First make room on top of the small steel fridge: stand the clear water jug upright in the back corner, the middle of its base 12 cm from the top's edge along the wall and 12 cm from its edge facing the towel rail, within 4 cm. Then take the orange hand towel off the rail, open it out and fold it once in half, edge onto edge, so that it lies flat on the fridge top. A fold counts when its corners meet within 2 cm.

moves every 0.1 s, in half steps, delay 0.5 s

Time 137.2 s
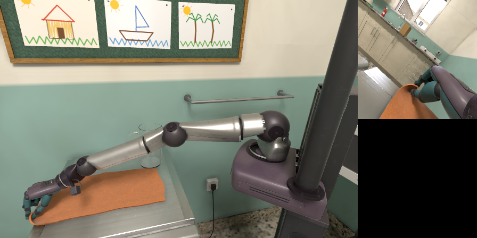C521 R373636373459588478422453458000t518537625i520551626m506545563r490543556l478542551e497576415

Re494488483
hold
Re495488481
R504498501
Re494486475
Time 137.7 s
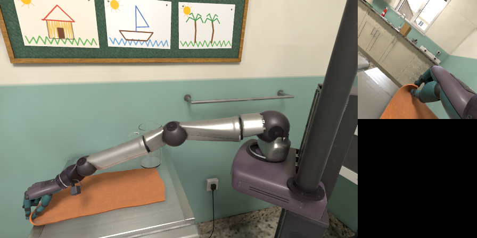C521 R373636373459588478422453458000t518537625i520551626m506545563r490543556l478542551e497575415

hold
Re498486473
hold
hold
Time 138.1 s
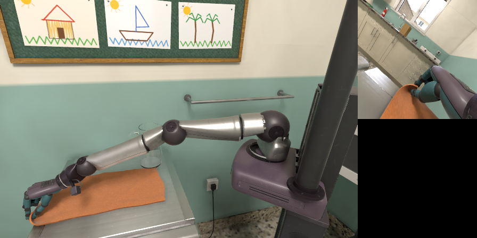C521 R373636373459588478422453458000t518537625i520551626m506545563r490543556l478542551e497573413

hold
hold
hold
hold
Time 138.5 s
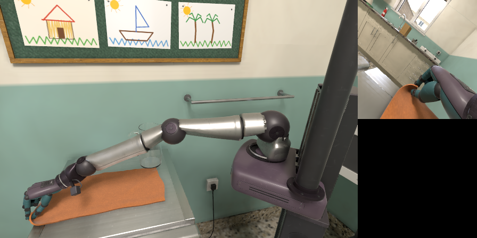C521 R373636373459588478422453458000t517537625i520551626m506545563r490543556l478542551e496571410

R506482501
R508462501497500504500
R512430502497500506500
R518406505495498507500
R526392504495498509500
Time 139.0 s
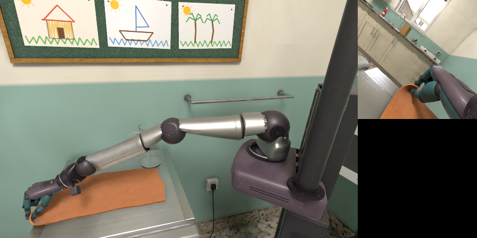C521 R373636373459588478422453458000t517537625i520551626m506545563r490543556l478542551e496570409

R538388505495498509500
R551392507495498509500
R563394511495498509500
R571396512495496509500
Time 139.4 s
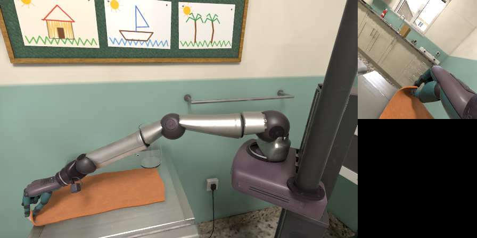C521 R374630373457587477423451459000t517537625i520551626m506545563r490543556l478542551e496562415

R571398510495496509500
R561414509
R548436507497498506500
R530460504
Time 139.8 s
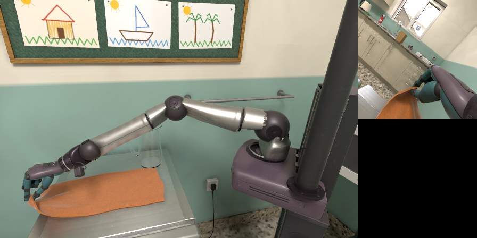C521 R379612374453584474426446460000t517537625i520551626m506545563r490543556l478542551e501549431

hold
hold
hold
hold
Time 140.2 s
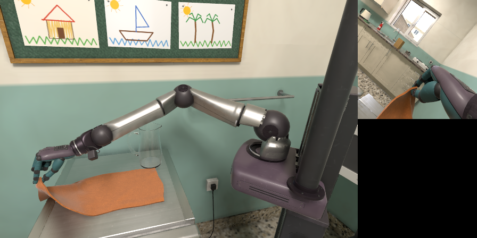C521 R389597376449581472429442460000t517537625i520551626m506545563r490543556l478542551e508544446

hold
hold
hold
hold
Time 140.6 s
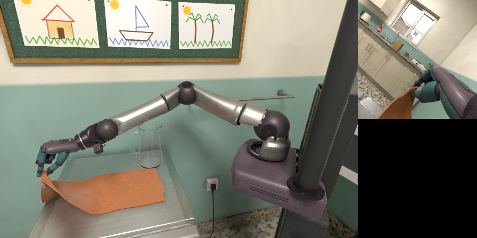C521 R392594376448581471430441460000t517537625i520551626m506545563r490543556l478542551e510544448

R504500503
hold
hold
R502498500
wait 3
R514494504
R527488506498502502500
R551478513497506504500
R568470518497508504500
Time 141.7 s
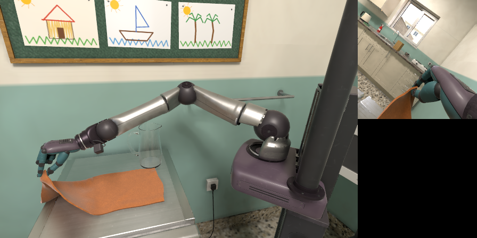C521 R392594376449581471430441460000t517537625i520551626m506545563r490543556l478542551e510544448

R582462522497508506500
R584460522497508506500
R570466518497508506500e548536559
R553474514e531526537
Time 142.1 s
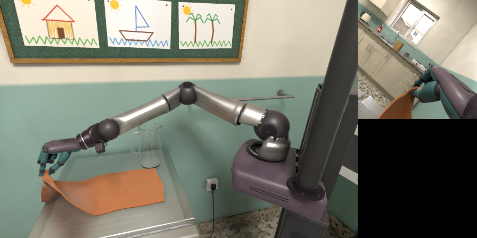C521 R395593377448580471430440461000t517537625i520551626m506545563r490543556l478542551e512546452

R533484509
hold
hold
R504498501
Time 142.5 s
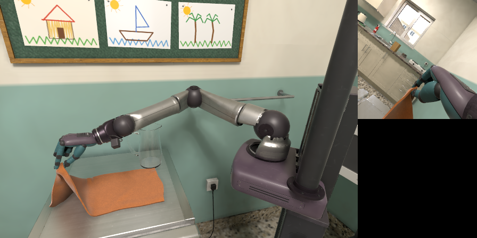C521 R407587380444578473430438466000t517537625i520551626m506545563r490543556l478542551e520553464

hold
hold
hold
Re497492495
